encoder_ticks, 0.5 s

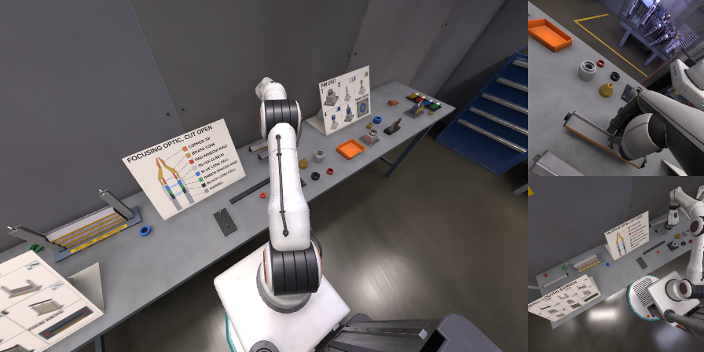R joints 30 55 58 -46 109 120, 592 -369 69, 20 -1 -98, -98 5 -20, 0, tips 21 58 176, 33 76 178, 8 78 177, -14 60 82, -31 58 75. Torso joints 538. Base. Head -34 52. Camera 5 113 778, 51 -34 -79, -56 -83 0
2389,2676,2708,1521,3292,3417,0,21,58,176,33,76,178,8,78,177,-14,60,82,-31,58,75,538,0,0,2048,1662,2639

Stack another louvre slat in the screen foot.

2380,2635,2758,1516,3285,3399,0,23,74,171,31,67,175,8,70,174,-15,61,80,-31,59,73,538,0,0,2048,1662,2639
